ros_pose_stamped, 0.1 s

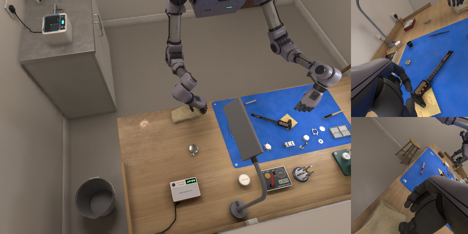R 468 -196 54, 10 0 -100, -7 100 0, 28, tips 15 25 125, 22 68 125, 5 69 125, -13 68 122, -33 69 109. L 613 336 114, 1 -1 -100, -58 81 -2, 4, tips 15 -33 108, 22 -60 109, 5 -44 74, -11 -40 66, -27 -38 59. Base. Camera 1087 -490 1178, -46 13 -88, 23 97 2
right_pose: {position: {x: 0.4680, y: -0.1964, z: 0.0542}, orientation: {x: -0.034, y: 0.998, z: 0.000, w: 0.050}}
right_gripper: {position: 0.0281}
right_thumb: {thumb_x: 0.0152, thumb_y: 0.0253, thumb_z: 0.1246}
right_index: {index_x: 0.0224, index_y: 0.0683, index_z: 0.1254}
right_middle: {middle_x: 0.0050, middle_y: 0.0685, middle_z: 0.1254}
right_ring: {ring_x: -0.0127, ring_y: 0.0682, ring_z: 0.1220}
right_little: {little_x: -0.0328, little_y: 0.0694, little_z: 0.1093}
left_pose: {position: {x: 0.6125, y: 0.3361, z: 0.1140}, orientation: {x: -0.306, y: 0.952, z: -0.008, w: 0.001}}
left_gripper: {position: 0.0035}
left_thumb: {thumb_x: 0.0153, thumb_y: -0.0331, thumb_z: 0.1084}
left_index: {index_x: 0.0220, index_y: -0.0597, index_z: 0.1093}
left_middle: {middle_x: 0.0050, middle_y: -0.0436, middle_z: 0.0738}
left_ring: {ring_x: -0.0113, ring_y: -0.0399, ring_z: 0.0661}
left_little: {little_x: -0.0271, little_y: -0.0379, little_z: 0.0589}
base: {forward: 0.0000, left: 0.0000, turn_left: 0.000}

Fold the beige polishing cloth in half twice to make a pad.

right_pose: {position: {x: 0.4681, y: -0.1964, z: 0.0523}, orientation: {x: -0.033, y: 0.998, z: 0.000, w: 0.051}}
right_gripper: {position: 0.0280}
right_thumb: {thumb_x: 0.0151, thumb_y: 0.0254, thumb_z: 0.1246}
right_index: {index_x: 0.0220, index_y: 0.0683, index_z: 0.1254}
right_ring: {ring_x: -0.0128, ring_y: 0.0682, ring_z: 0.1219}
right_little: {little_x: -0.0327, little_y: 0.0695, little_z: 0.1093}
left_pose: {position: {x: 0.6125, y: 0.3360, z: 0.1140}, orientation: {x: -0.306, y: 0.952, z: -0.008, w: 0.001}}
left_gripper: {position: 0.0038}
left_thumb: {thumb_x: 0.0154, thumb_y: -0.0329, thumb_z: 0.1084}
left_index: {index_x: 0.0224, index_y: -0.0597, index_z: 0.1093}
left_middle: {middle_x: 0.0050, middle_y: -0.0431, middle_z: 0.0734}
left_ring: {ring_x: -0.0115, ring_y: -0.0402, ring_z: 0.0656}
left_little: {little_x: -0.0275, little_y: -0.0380, little_z: 0.0584}
base: {forward: 0.0002, left: -0.0003, turn_left: 0.000}
